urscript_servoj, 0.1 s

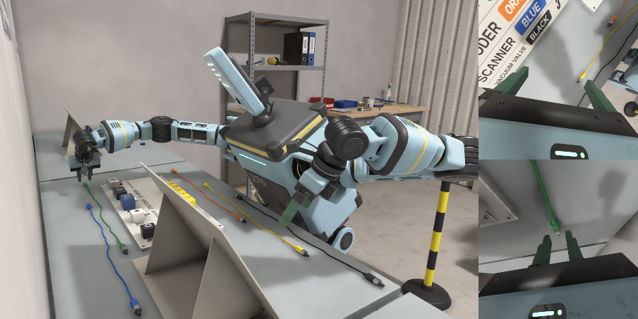R joints 131 41 -108 51 -109 89 -82, 659 -542 901, 2 -53 -84, 100 4 0, 28. L joints 89 116 -36 127 -44 80 -44, 313 393 1035, 20 -43 -88, -90 -43 1, 110. Torso joints 329. Base. Camera 799 934 1354, -50 -82 -27, -86 52 1
servoj([2.2942, 0.7082, -1.8846, 0.8822, -1.9050, 1.5547, -1.4386]) # right
rq_move(189) # right
servoj([1.5583, 2.0256, -0.6221, 2.2171, -0.7744, 1.3979, -0.7746]) # left
rq_move(0) # left
set_torso([0.329])
set_base([0.000, 0.000, 0.0000])

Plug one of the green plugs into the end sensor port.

servoj([2.2857, 0.7091, -1.8850, 0.8818, -1.9056, 1.5514, -1.4278]) # right
rq_move(196) # right
